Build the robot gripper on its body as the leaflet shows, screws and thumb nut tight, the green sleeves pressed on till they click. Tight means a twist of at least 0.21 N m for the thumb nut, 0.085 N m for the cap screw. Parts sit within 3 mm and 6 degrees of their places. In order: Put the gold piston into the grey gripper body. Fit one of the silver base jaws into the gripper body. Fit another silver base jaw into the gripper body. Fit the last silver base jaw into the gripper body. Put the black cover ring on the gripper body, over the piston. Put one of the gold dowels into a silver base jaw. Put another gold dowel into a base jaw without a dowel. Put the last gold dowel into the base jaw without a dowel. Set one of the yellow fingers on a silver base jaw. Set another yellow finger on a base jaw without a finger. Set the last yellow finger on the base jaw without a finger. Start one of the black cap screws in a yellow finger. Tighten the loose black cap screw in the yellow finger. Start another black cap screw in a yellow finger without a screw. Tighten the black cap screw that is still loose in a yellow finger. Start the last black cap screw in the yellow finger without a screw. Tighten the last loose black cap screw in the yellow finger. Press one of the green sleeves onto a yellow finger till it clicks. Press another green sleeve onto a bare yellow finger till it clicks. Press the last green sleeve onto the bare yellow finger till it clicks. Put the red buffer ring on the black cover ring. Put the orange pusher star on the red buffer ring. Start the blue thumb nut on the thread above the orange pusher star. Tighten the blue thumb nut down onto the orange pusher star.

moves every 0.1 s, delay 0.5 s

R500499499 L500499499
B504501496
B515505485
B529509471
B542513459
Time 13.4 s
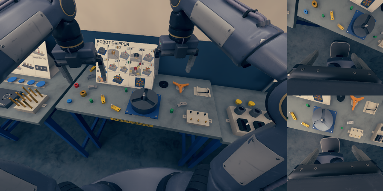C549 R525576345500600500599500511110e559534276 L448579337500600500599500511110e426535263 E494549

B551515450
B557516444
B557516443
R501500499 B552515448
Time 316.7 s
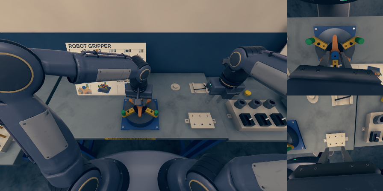C555 R574619326500600500600500501040e580534252 L494634332500600500400500507036e441537289 E500554

L500500499500444500500
L499500499500444500500e513497490
L499499499500445500500
L500499499500443500500
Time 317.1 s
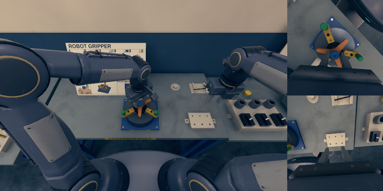C555 R574619326500600500600500501040e580534252 L494634332500600500426500433036e445536286 E500554

L500499499500444500500
L499500499500444500500
L499500499500443500500
L499500499500443500500e516498490
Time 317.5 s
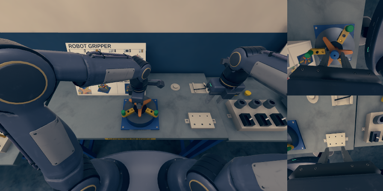C555 R574619326500600500600500501040e580534252 L494634332500600500499500400036e449534283 E500554

L499499499500444500500
L499499499500443500500
L499500499500444500500
L500500499500443500500
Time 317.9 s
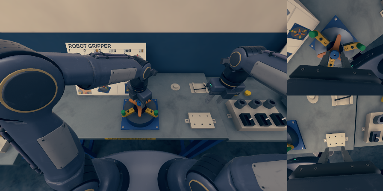C555 R574619326500600500600500501040e580534252 L494634332500600500573500432036e454533280 E500554

L499499499500445500500
L499499499501445500500e521502488
L499499499501444500500
L500500499500444500500
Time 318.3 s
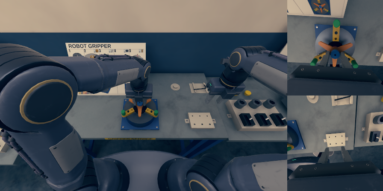C555 R574619326500600500600500501040e580534252 L494634332500600500600500508036e461533276 E500554

L499500499500443500500
L499500499500444500500
L499500499500444500500e527509488
L499500499500447500500
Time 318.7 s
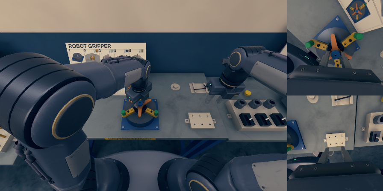C555 R574619326500600500600500501040e580534252 L494634332500600500562500579036e469533271 E500554

L499499499501468500500
L499499499501487500500
hold
L499500499500500500464
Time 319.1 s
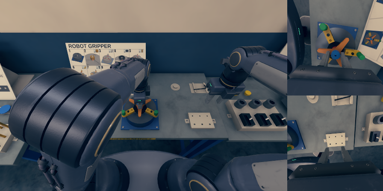C555 R574619326500600500600500501040e580534252 L494634332500600500483500599036e478535267 E500554

hold
hold
hold
hold
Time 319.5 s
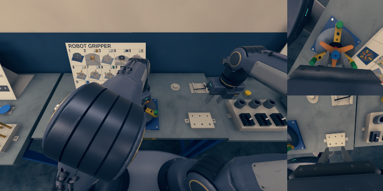C555 R574619326500600500600500501040e580534252 L494634333500600500446499584036e486538264 E500554

hold
L500499498499524499500
L500499497499547500500
L500499497500557500500
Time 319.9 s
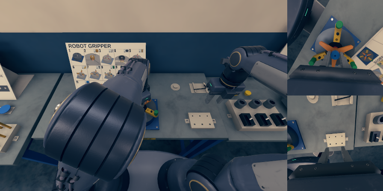C555 R574619326500600500600500501040e580534252 L494634333499600501446499584029e486538264 E500554

L500499497499556500500
L500499497499556500500
L500499497499557500500
L500499497499557500500
L500499497499559500500e481497511
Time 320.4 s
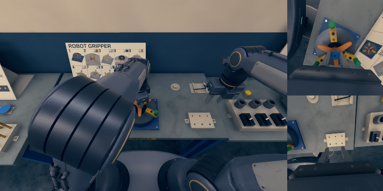C555 R574619326500600500600500501040e580534252 L494634333499600501476499597029e481536266 E500554

L500499497499558500500
L500499497499558500500
L500499497499557501500
L500499497499558501500
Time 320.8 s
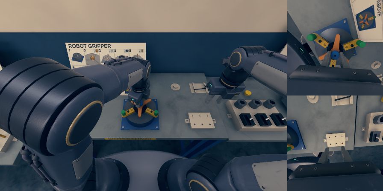C555 R574619326500600500600500501040e580534251 L494634333499600501554499584029e471533270 E500554

L499499497499558501500
L499499497499558501500
L499499497499557501500
L499499497500558501500e489502507
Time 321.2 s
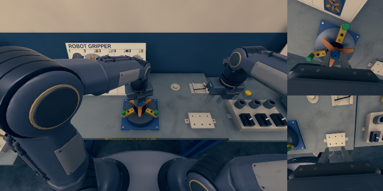C555 R574619325500600500600500501040e580534252 L494635333500600501599499516029e462533274 E500554

L499499497500558500500
L499499497500558500500
L499499497500557500500
L499499497500557500500
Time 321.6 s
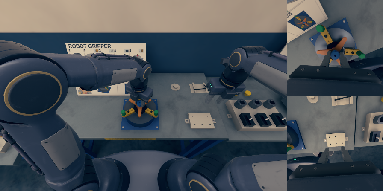C555 R574619325500600500600500501040e580534251 L494635333500600501579500438029e455533279 E500554

L499499497500558500500
L499499497500558500500
L499499498500557500500e492503506
L499499498500558500500
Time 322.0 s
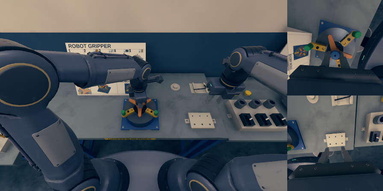C555 R574619325500600500600500501040e580534251 L494635333500600500507500400029e450534282 E500554

L499499498500559500500
L499499498500554500510
L499499498500534500508
hold
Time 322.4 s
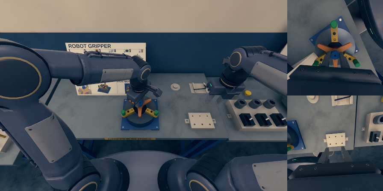C555 R574619325500600500600500501040e580534251 L494635332500600500432500427029e445535286 E500554

hold
L500500499500497500500
L500500499500477500500
L500499499500456500500
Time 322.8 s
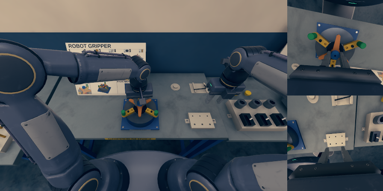C555 R574619325500600500600500501040e580534251 L494635332500600500400500500029e442537289 E500554

L499498499501446500500
L499499500501443500500
L499500499500444500500e513496492
L499500499499444500500
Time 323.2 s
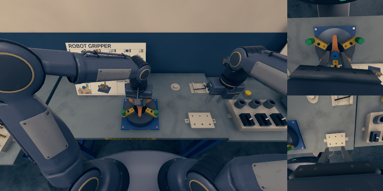C555 R574619326500600500600500501040e580534252 L494635332500600500400500510037e441537289 E500554

L500499499500444500500
L500499499500444500500
L500499499500443500500
L499499499500444500500
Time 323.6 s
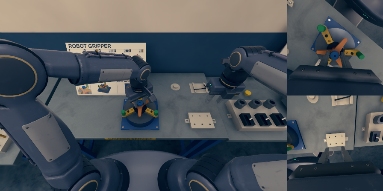C555 R574619326500600500600500501040e580534252 L494634332500600501419500441037e444536286 E500554

L499499499500443500500e514497490
L499500499500444500500
L499500499500444500500
L499500499500443500500
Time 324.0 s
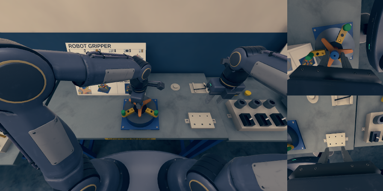C555 R574619326500600500600500501040e580534252 L494635332500600500489500401037e449534283 E500554

L499499499500444500500
L499499499500443500500
L500499499500443500500e519500489
L500500499500443500500
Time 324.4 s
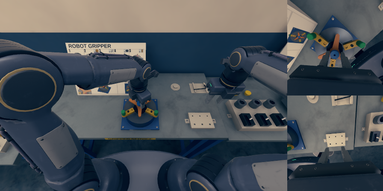C555 R574619326500600500600500501040e580534252 L494634332500600500565500424037e455533280 E500554

L500500499501443500500
L499500499501445500500
L499499499500445500500
L499499499500444499500
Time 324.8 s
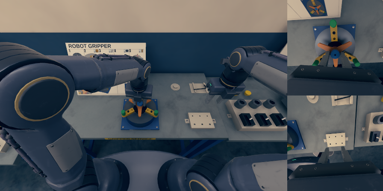C555 R574619326500600500600500501040e580534252 L494634332500600500600500497037e460533276 E500554

L499500499500444500500e525505488
L499500498500444500500
L500500499500443500500
L499500499500448500500
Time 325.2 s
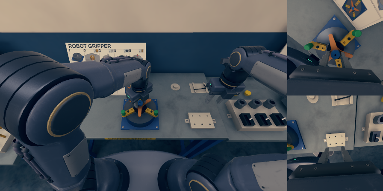C555 R574619326500600500600500501040e580534252 L494635332500600500569500572037e469533272 E500554

L499499499500468500500
L499499499501488500500
hold
L499500499500500500464
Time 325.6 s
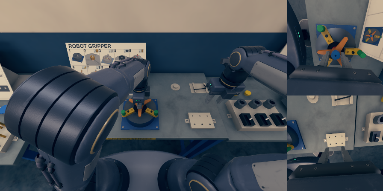C555 R574619326500600500600500501040e580534252 L494635332500600500493500600037e479535267 E500554

hold
hold
hold
hold
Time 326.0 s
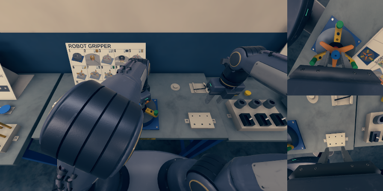C555 R574619326500600500600500501040e580534252 L494635332500600500446500584037e485538264 E500554

hold
hold
hold
L500499497500523500500
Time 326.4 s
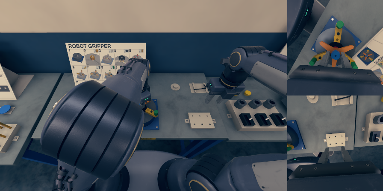C555 R574619326500600500600500501040e580534252 L494635333500600500446500584030e485538264 E500554

L500499497500546500500
L500499497500557500500
L500499497499558500500
L500499497499557500500
L500499497499557500500e479496511
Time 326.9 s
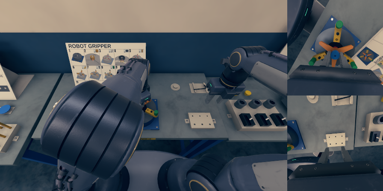C555 R574619326500600500600500501040e580534252 L494635333500600500449499586028e485538264 E500554

L500499497499558500500
L500499497499558500500
L500499497499557500500
L500499497499557500500
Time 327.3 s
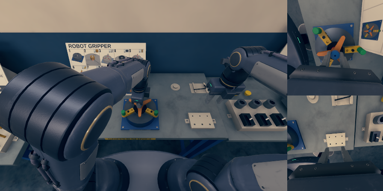C555 R574619326500600500600500501040e580534252 L494635333500600501526499596028e475534268 E500554

L500499497499557501500
L499499497499558501500
L499499497499557501500e488501508
L499499497500557501500
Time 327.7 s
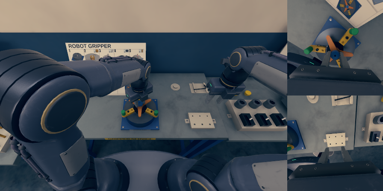C555 R574619326500600500600500501040e580534252 L494635333500600501589500545028e466533273 E500554

L499499497500558501500
L499499497500557501500
L499499497500557501500
L499499497500558501500
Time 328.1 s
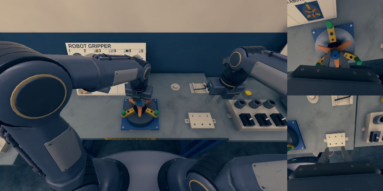C555 R574619326500600500600500501040e580534251 L494635333500600501594500465028e458533277 E500554

L499499497500559501500
L499499497500558501500
L499499497500558500500e492502507
L499499497500557500500
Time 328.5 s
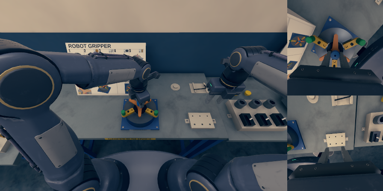C555 R574619325500600500600500501040e580534251 L494635333500600500538500408028e453533281 E500554

L499499497500557500500
L499499497500557500500
L499499497500557500500
L499499497500554500510
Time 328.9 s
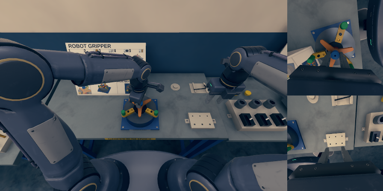C555 R574619325500600500600500501040e580535251 L494635332500600500457500410028e447535284 E500554

L499499498500535500508
hold
hold
L500499499500497500500
